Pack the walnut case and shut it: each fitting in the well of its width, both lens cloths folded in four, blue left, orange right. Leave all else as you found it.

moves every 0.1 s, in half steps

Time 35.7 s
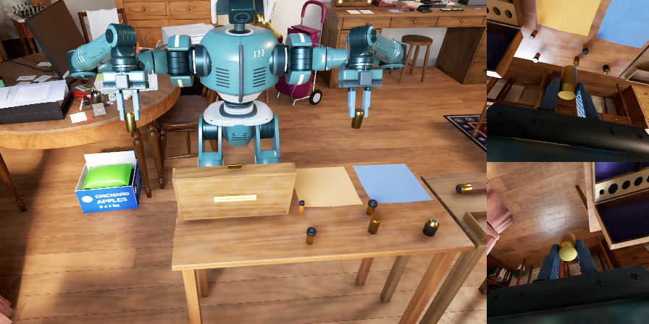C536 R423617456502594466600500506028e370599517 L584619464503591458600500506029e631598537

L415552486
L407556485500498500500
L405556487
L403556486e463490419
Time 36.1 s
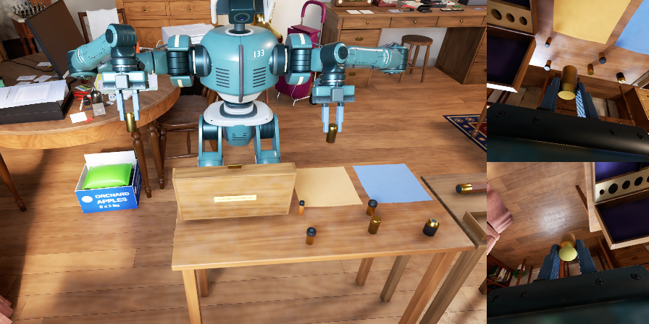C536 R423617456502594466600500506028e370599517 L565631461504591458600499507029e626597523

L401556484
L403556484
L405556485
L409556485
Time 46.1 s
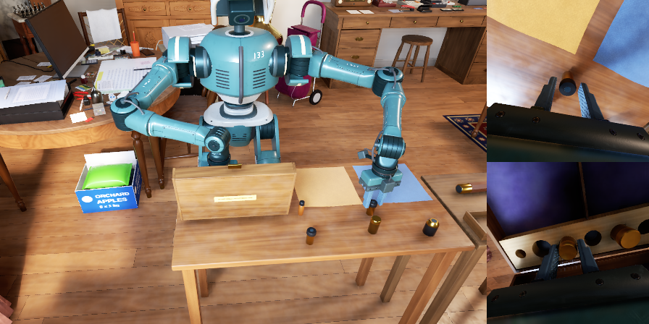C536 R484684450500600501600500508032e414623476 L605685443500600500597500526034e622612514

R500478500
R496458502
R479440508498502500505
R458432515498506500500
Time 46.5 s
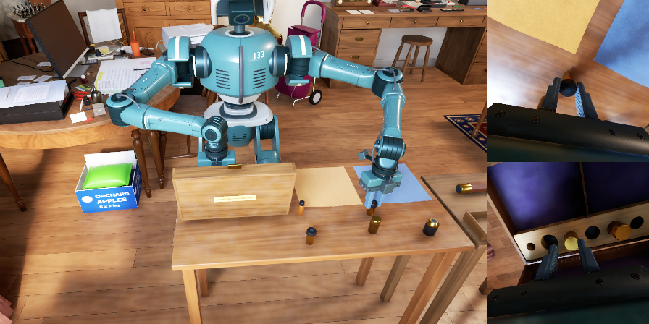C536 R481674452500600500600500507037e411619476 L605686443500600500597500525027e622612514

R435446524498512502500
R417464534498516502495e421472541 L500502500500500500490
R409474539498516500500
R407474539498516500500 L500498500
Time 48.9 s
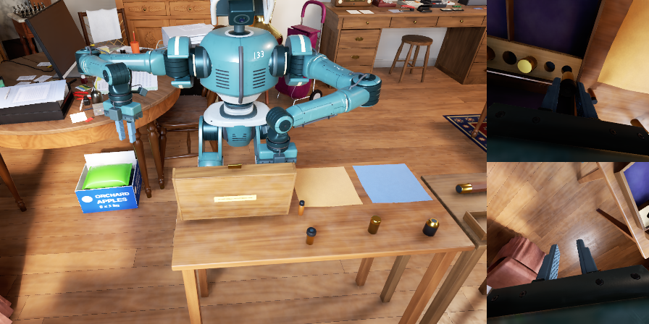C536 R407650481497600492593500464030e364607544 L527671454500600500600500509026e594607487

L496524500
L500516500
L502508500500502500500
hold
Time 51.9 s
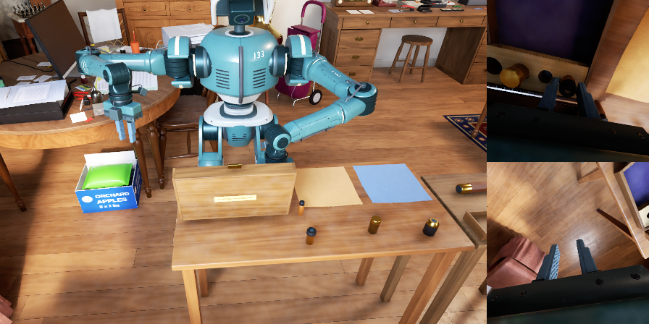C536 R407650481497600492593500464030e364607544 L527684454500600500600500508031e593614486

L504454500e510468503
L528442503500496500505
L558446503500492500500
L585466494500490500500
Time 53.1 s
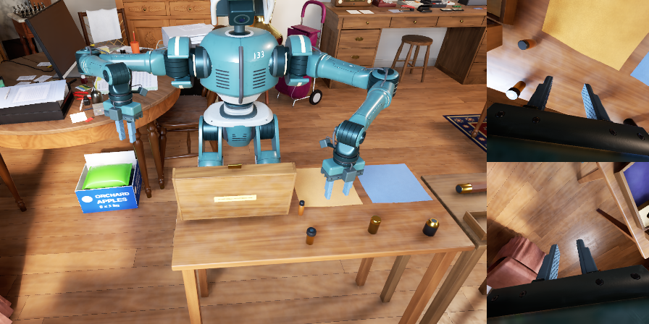C536 R407650481497600492593500464030e364607544 L573672439500600500596500529051e613608502

L599502447498486498504
L591502450498486498500e491496489
L580502457500488500500
L558506467500492500500
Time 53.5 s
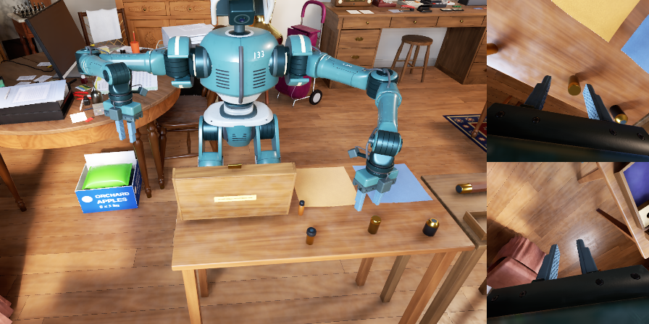C536 R407650481497600492593500464030e364607544 L595673428500600500592500540056e612608500

L537512478498494500500
L518512488498498498500
L509510495500500498504
L502508498
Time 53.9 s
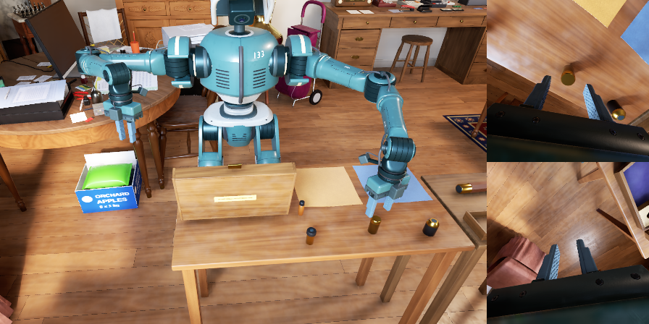C536 R407650481497600492593500464030e364607544 L600675424500600500591500542060e610610498

L500504498500500500497
hold
hold
hold
hold
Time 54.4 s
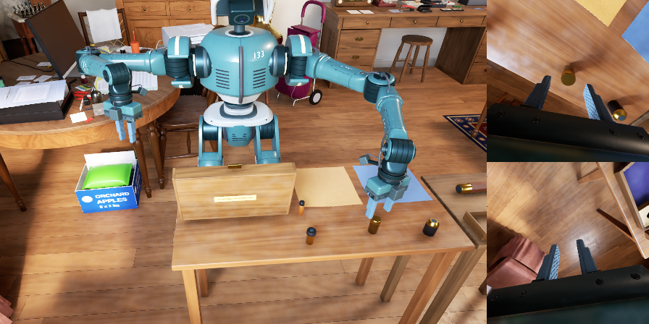C536 R407650481497600492593500464030e364607544 L600675424500600500591500542057e609610498

L502522500500500500489
L502542500500500500484
L500548500
L498538498
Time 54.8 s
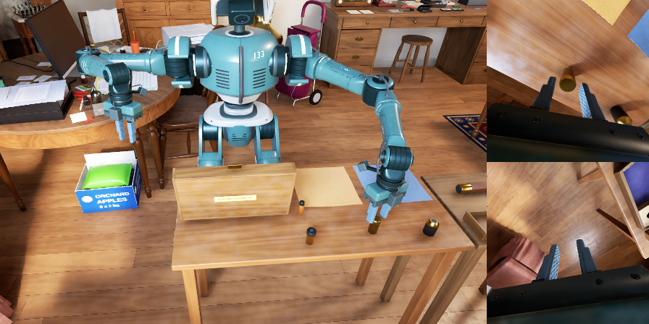C536 R407650481497600492593500464030e364607544 L601682424500600501591500542041e609613497

L498528498
L500518500
hold
L500502500498500500503
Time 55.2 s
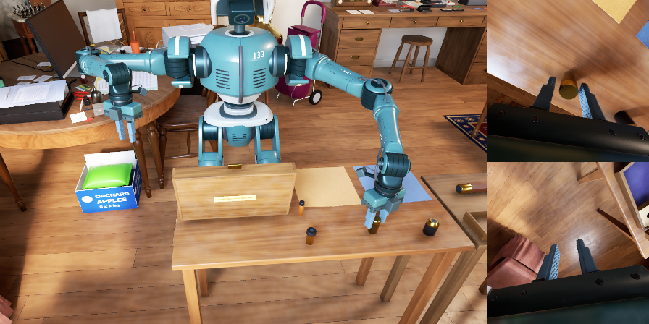C536 R407650481497600492593500464030e364607544 L601686424500600500591500542041e608615497

L500500500498500500479
hold
hold
hold
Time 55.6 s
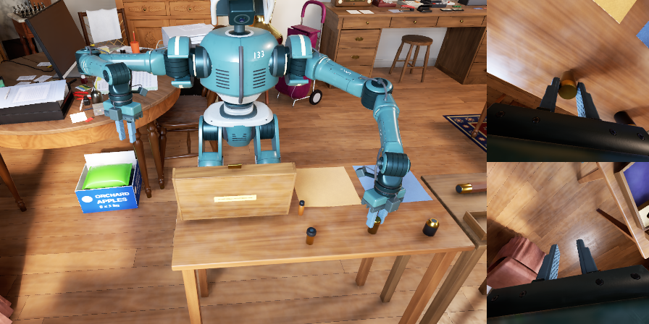C536 R407650481497600492593500464030e364607544 L601686424500600500591500542029e608615497

hold
hold
L500496500
L500476500
L498452500
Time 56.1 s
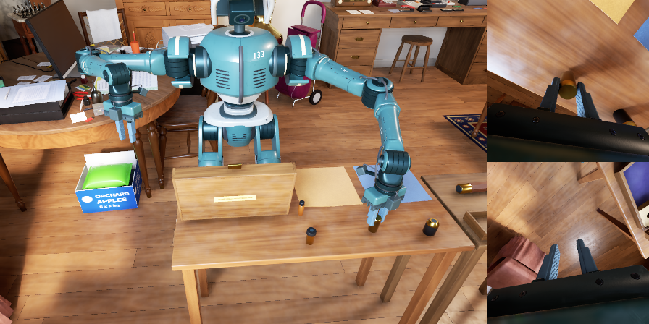C536 R407650481497600492593500464030e364607544 L601683424500600499591500542029e609614498

L492426503
L483416510
L458434527502504500500
L430462544502508500500
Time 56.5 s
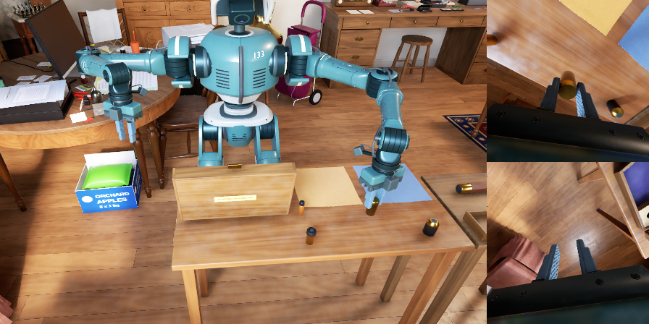C536 R407650481497600492593500464030e364607544 L594669428500600500592500540029e612608500

L415484554502510500500
L409492555500510500500
L407498555500510502500e505488507
L405500555502510502500e500492500
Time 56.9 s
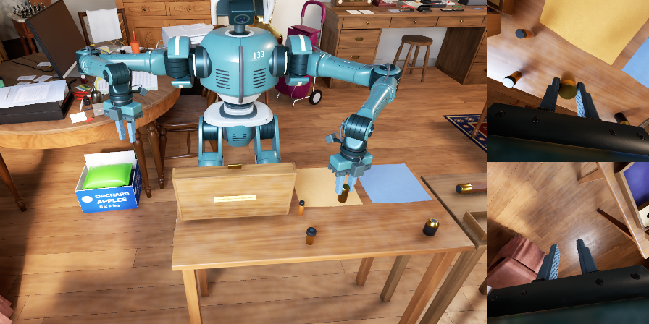C536 R407650481497600492593500464030e364607544 L578667438501600499594500534029e615606503

L407500553502508500500e491494491
L403500549502508500500
L400498542500510500500
L397496534500510502500
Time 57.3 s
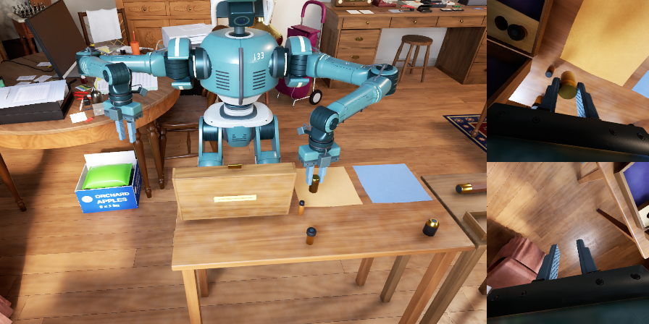C536 R407650481497600492593500464030e364608544 L555667449501600499596499527029e611605500

L392498525502510502500
L389498515502510500500
L391498505500510500500
L393500499500510502500
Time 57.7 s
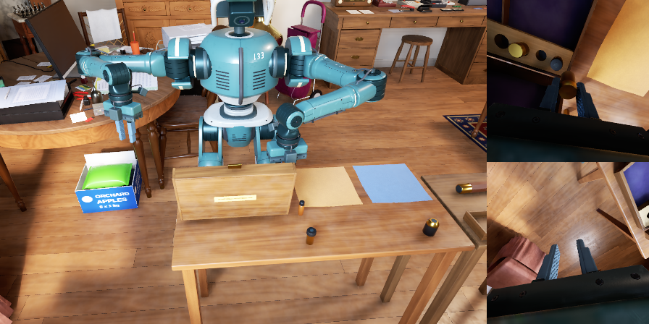C536 R407650481497600492593500464030e364608544 L531666452500600500598499520029e599605489

L393500499500510502500
L393498499500510500500
L392496497498510500500
L394500495498508502500
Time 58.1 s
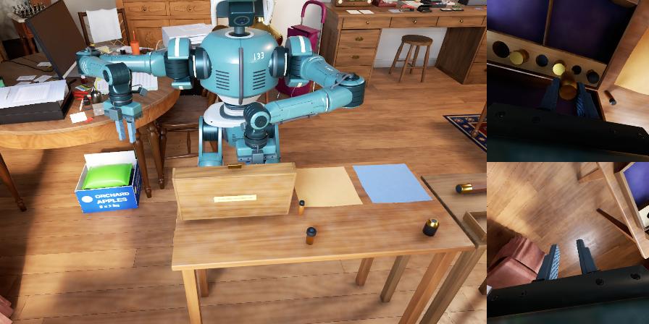C536 R407650481497600492593500464030e364608544 L509666452501600500599499513029e580605480

L406512497500508502500e418500478
L424524497500508500500e426508483
Re498494502 L454530496
L482532500
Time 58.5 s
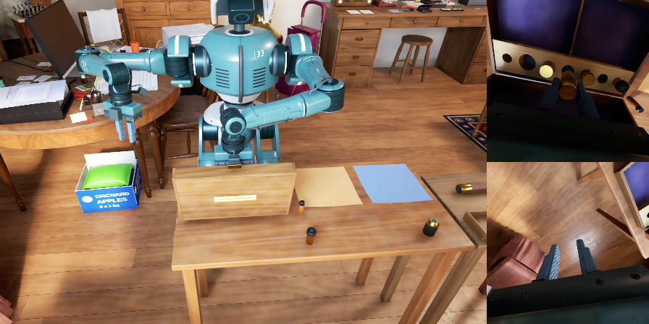C536 R407650481497600492593500464030e364606544 L495671451501600500600499509029e565607477

L496528500
L500516500
L500508500
hold
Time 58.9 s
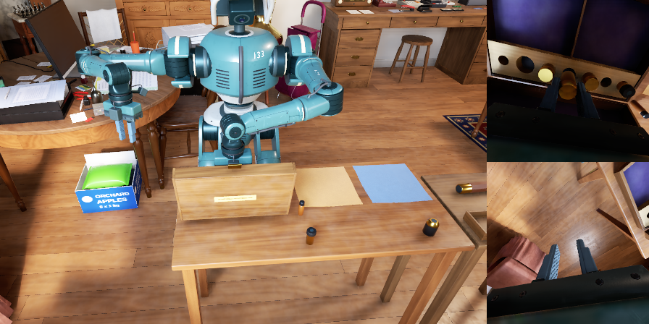C536 R407650481497600492593500464030e364607544 L495675451500600500600500509029e565610477

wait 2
L502502500
L502506500
L502510500
L502512500
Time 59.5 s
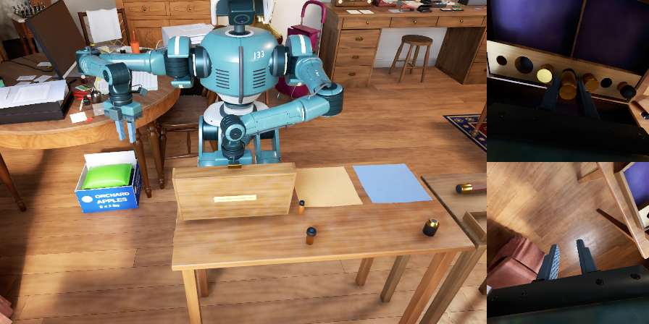C536 R407650481497600492593500464030e364607544 L495676451500600500600500509029e565610477

L502512500
L502512498
L500512498
L500510500
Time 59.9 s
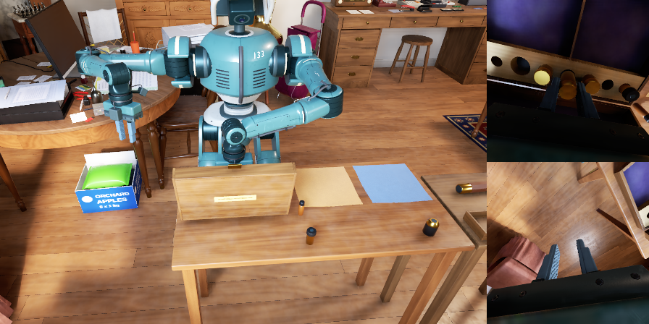C536 R407650481497600492593500464030e364607544 L495679451500600500600500509029e565612477

L500510500
L500512500
L500512500
L500512500
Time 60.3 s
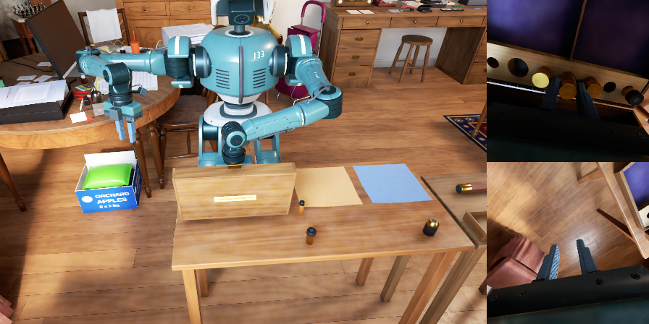C536 R407650481497600492593500464030e364607544 L495681451500600500600500509029e565613477

L500512500
L500512500
L500512500
L502512500
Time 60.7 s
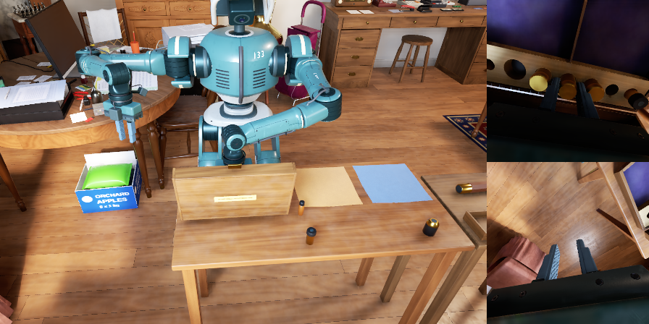C536 R407650481497600492593500464030e364607544 L495684451500600500600500509029e564615477

L502508500
hold
hold
L500502500500500500515
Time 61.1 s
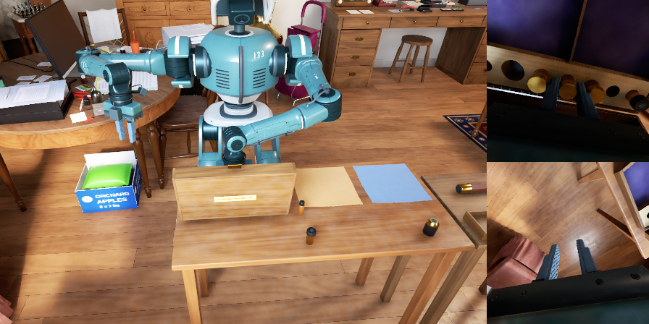C536 R407650481497600492593500464030e364607544 L496685451500600500600500509029e564615477

L500502500500500500504
L500496500500500500503
L500474500
L506452501
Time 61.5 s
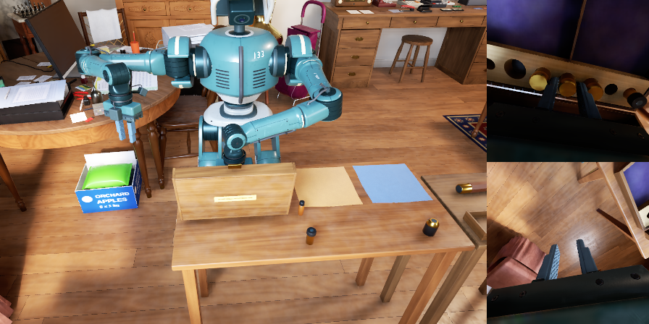C536 R407650481497600492593500464030e364607544 L496681451500600500600500509033e565614477

L532442500498496500500
L561448497496494500500
L587470496494492497500
L605490499494490497504
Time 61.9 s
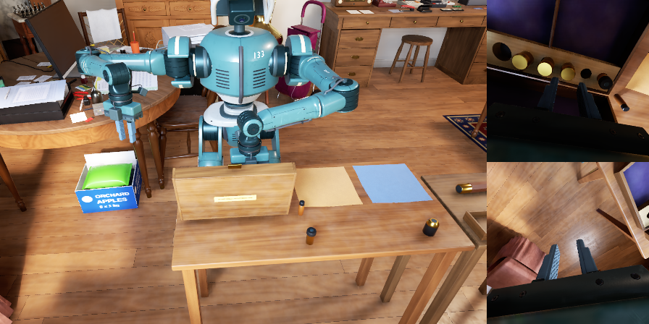C536 R407650481497600492593500464030e364607544 L510673451501600496599499513033e576608479

L611500499494488497500e594486536
L609500497494488497500e586486539
L609500495494490497497
L613502496494490497500
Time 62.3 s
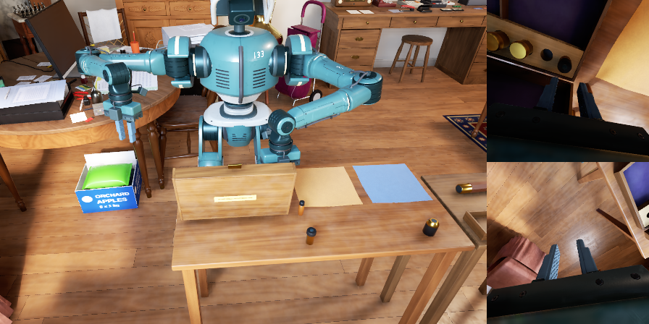C536 R407650481497600492593500464030e364607544 L534673450503600492598499521034e595606487

L613504498493488495500
L609500495493488495500
L608498491494490497500
L611498485494490497504
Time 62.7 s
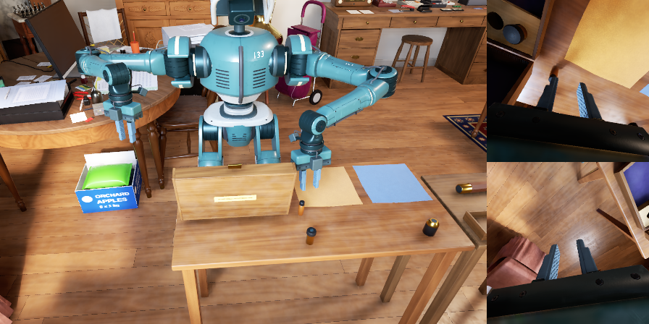C536 R407650481497600492593500464030e364607544 L557673448506599487596498529034e611606499

L609500481492488497500
L607502479492488497508
L606504474492488497500e531496544
L606504471493488495504
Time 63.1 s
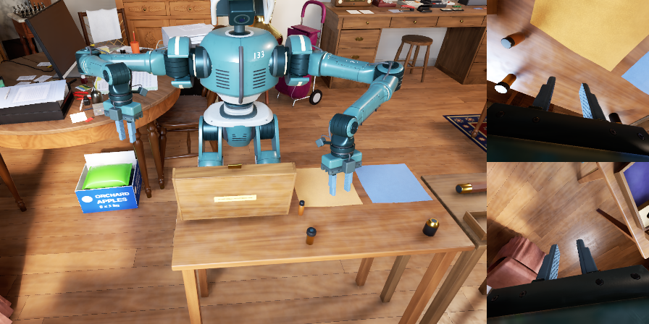C536 R407650481497600492593500464030e364607544 L580673443509598482593498538046e620606510

L607504469493490495500
L605504466494490497504
L607502467494488497500
L609502469492488497504
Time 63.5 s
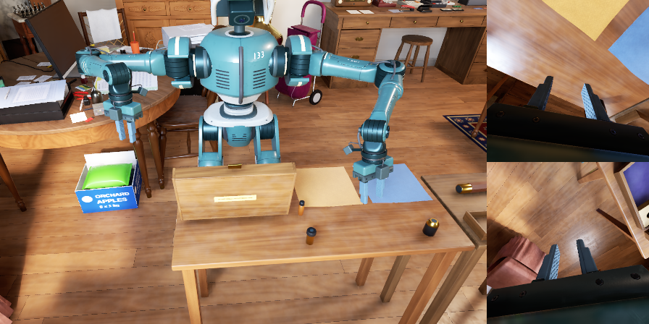C536 R407650481497600492593500464030e364607544 L603674436513597479589498545054e623607516

L608502471492488497500
L607502469492490497504
L605502468492490497500
L603502468492488497504
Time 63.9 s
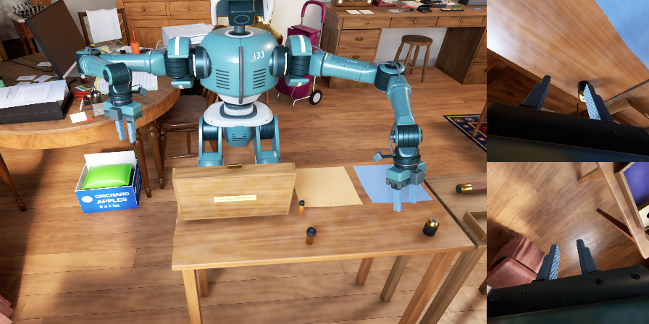C536 R407650481497600492593500464030e364607544 L625674430516596475585499552062e624609517

L596500471493488495500e494498485
L583504476493490495500
L561506479
L538510482
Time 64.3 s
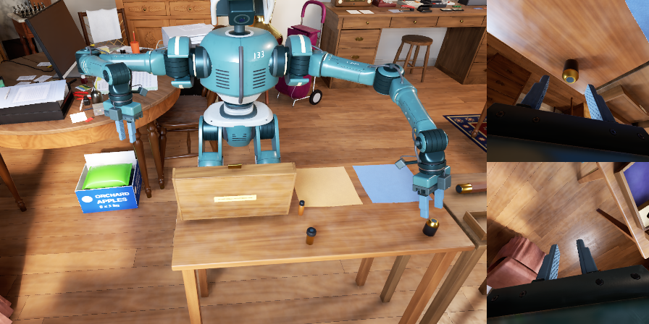C536 R407650481497600492593500464030e364607544 L640675425519594472582500557063e622609514

L520510488
L509508493498498500504
hold
hold
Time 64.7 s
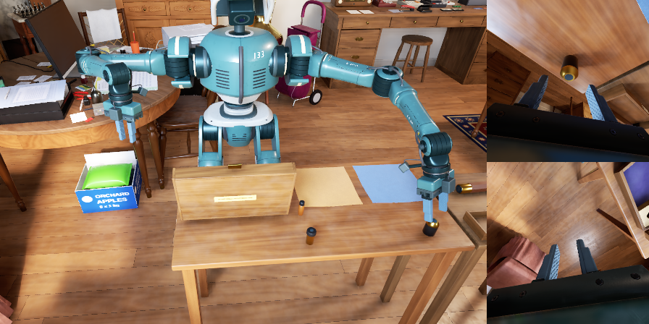C536 R407650481497600492593500464030e364607544 L643677423519594472582500557067e621610512

L500500500500500500497
hold
hold
L500504500500500500489
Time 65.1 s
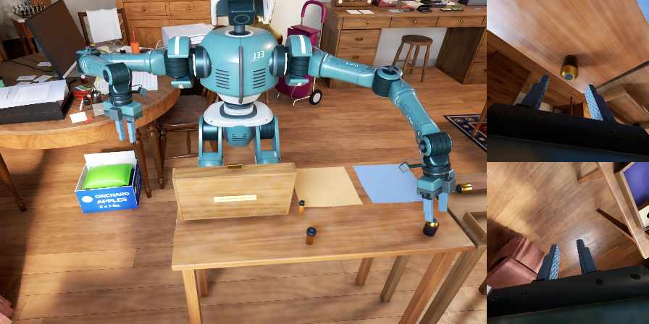C536 R407650481497600492593500464030e364607544 L643677423519594472582500557059e621610512

L502520500
L502538498500500500492
L502544498
L500540498
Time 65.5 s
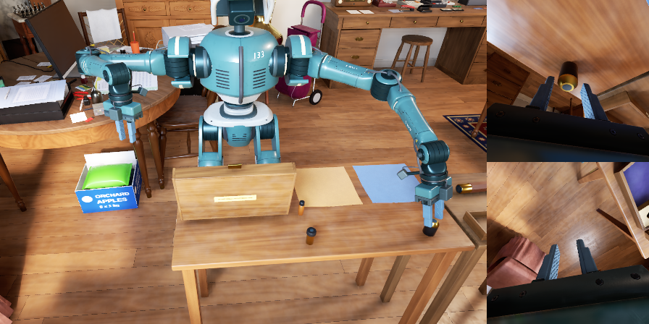C536 R407650481497600492593500464030e364607544 L644684423519594472582500558047e620613511

L498528498
L498518498
L500508500
L500502500500500500503
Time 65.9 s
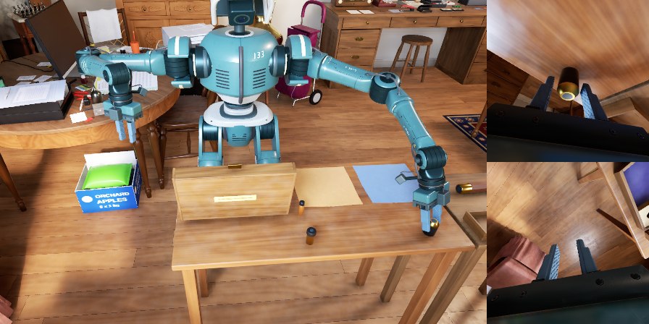C536 R407650481497600492593500464030e364607544 L643688423519594472582500557047e619615509

hold
L500500500500500500478
hold
hold
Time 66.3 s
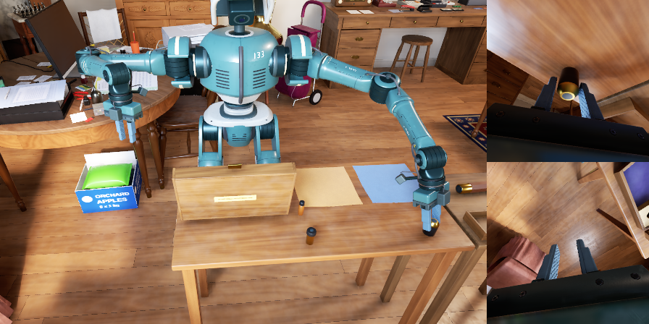C536 R407650481497600492593500464030e364607544 L643688423519594472582500557035e619615509

hold
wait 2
L500496500
L502476500
L500448502
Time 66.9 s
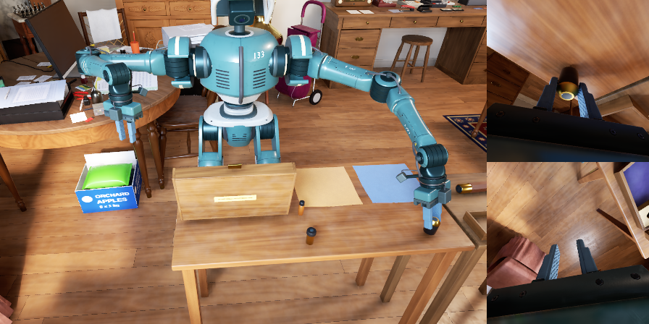C536 R407650481497600492593500464030e364607544 L643686423519594472582500557035e619615510

L489422505
L475410509500502500500
L445434518500506500500
L414466526500508500500
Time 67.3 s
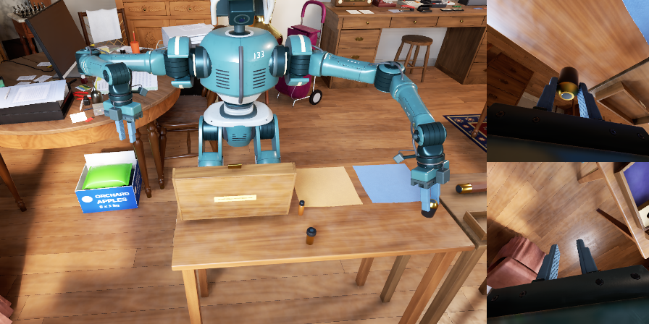C536 R407650481497600492593500464030e364607544 L635670426519594471583500555035e623608515

L398490530502510500500
L396496530502510500500
L395498532500510500500
L395500536500510500500e503490508
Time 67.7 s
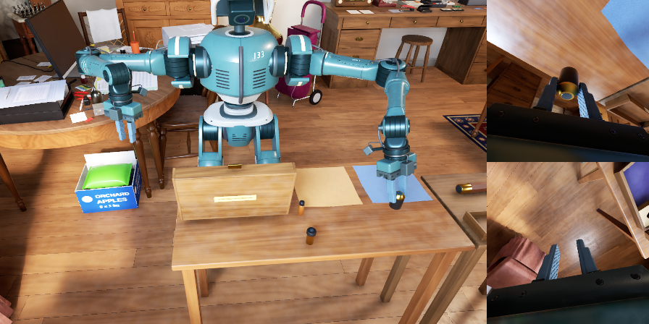C536 R407650481497600492593500464030e364607544 L613668433517594470587500549035e626607520

L393500535500510502500
L391500535502510502500
L391498535502510500500
L391496533500510500500
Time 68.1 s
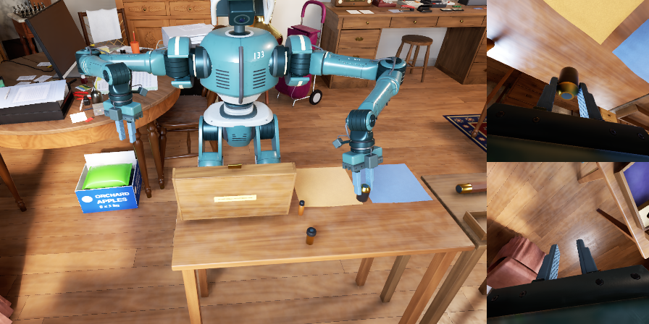C536 R407650481497600492593500464030e364607544 L590668440515594469590500543035e625605519

L393496533500508500500
L395498534500508500500
L393500533502510502500e473494456
L393502533502510502500e468492452
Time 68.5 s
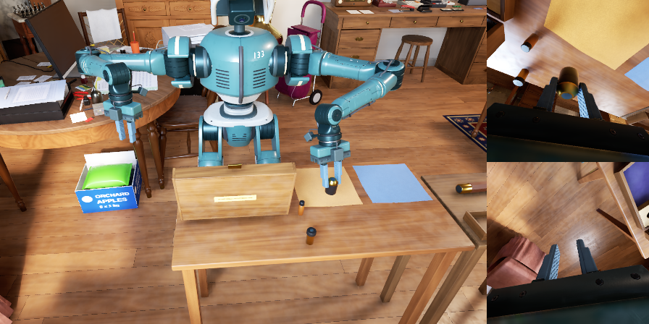C536 R407650481497600492593500464030e364607544 L568668448512594468593500537035e621605512

L395502532500510500500e462492447
L395502532500510500500
L391498531500510500500
L391498531500510500500
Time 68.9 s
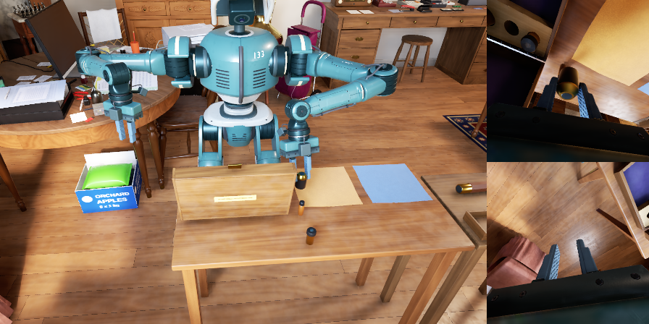C536 R407650481497600492593500464030e364607544 L545668454511594467595500530035e611604499

L392496523500510500500
L391498517500510502500
L389500505500510502500
L390500497500510500500
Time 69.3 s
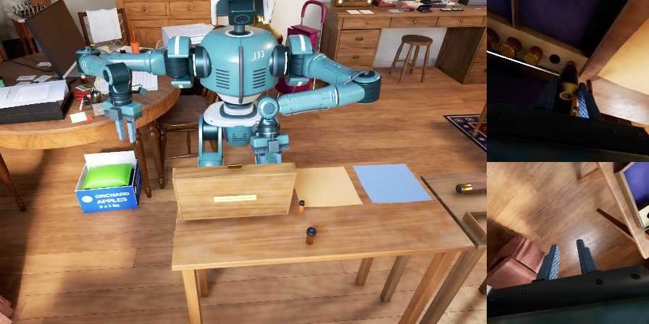C536 R407650481497600492593500464030e364607544 L522668457508594467597500523035e594605486

L389500489500510500500
L389498485500510500500
L389500483500510502500
L390500481500510502500
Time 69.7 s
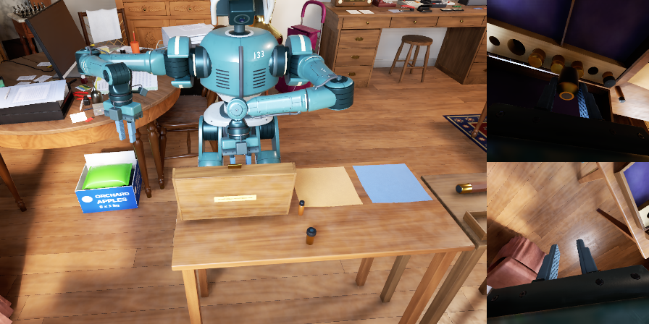C536 R407650481497600492593500464030e364607544 L498668454506594467599500516035e572606478

L392498479500510502500
L392498479500510500500
L404508478498508500500
L422522480498508502500
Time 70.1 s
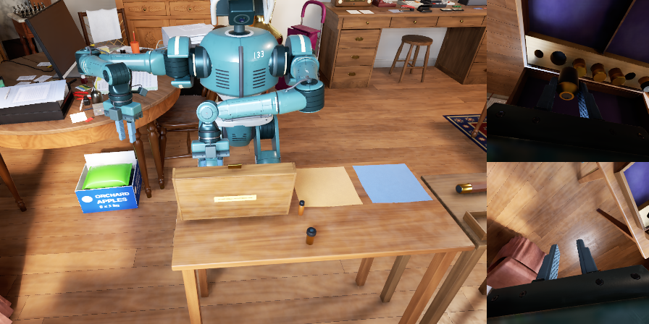C536 R407650481497600492593500464030e364607544 L477669450504594466599499510035e550607476

L453530486
L481532494
L496524498
L502516500
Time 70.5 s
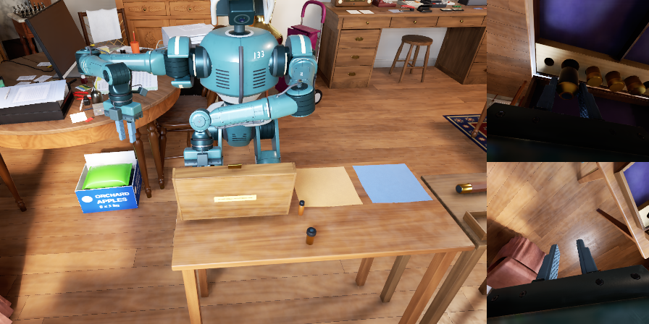C536 R407650481497600492593500464030e364607544 L472675449503594466600500509035e544611477

L502508500
hold
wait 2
L500502500
L500506500
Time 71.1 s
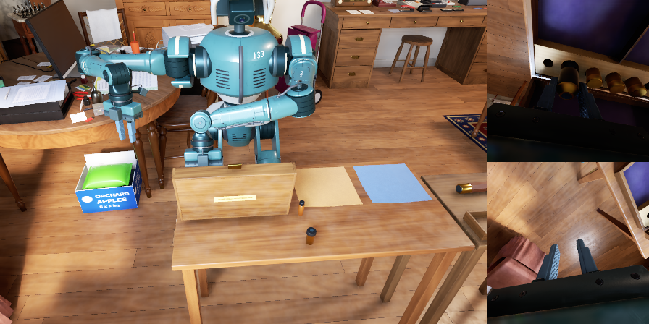C536 R407650481497600492593500464030e364607544 L472676449503594466600500509035e544612477

L498510502
L498512502
L500512502
L500512502
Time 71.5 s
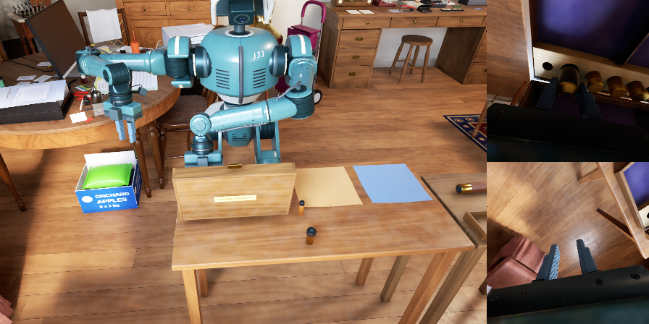C536 R407650481497600492593500464030e364607544 L472678449503594466600500509035e544613477

L500510500
L500510500
L500510500
L500512500
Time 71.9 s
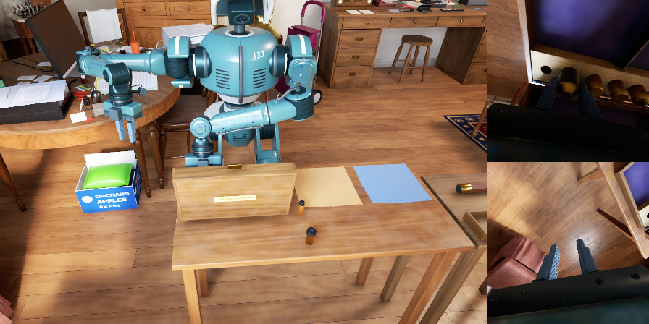C536 R407650481497600492593500464030e364607544 L472681449503594466600500509035e544614477

L500510500
L500510500
L500510500
L500512500
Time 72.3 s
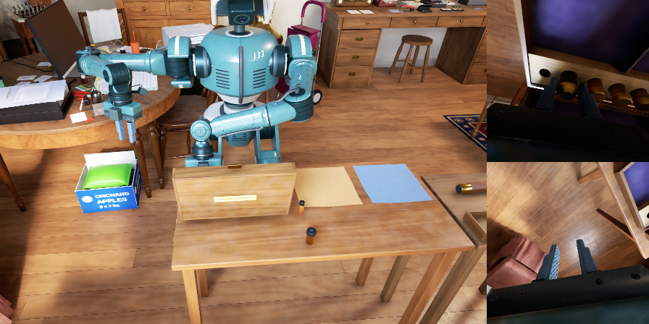C536 R407650481497600492593500464030e364607544 L472683449503594466600500509035e543615478

L500512500
L500512500
hold
L500502500
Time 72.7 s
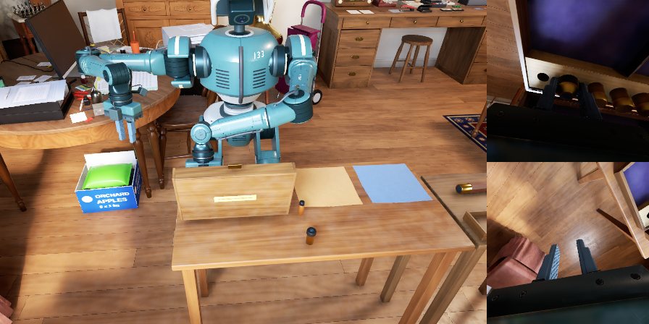C536 R407650481497600492593500464030e364607544 L472686449503594466600500509035e543617478

hold
hold
L500500500500500500514
L500500500500500500503
L500494500500500500504
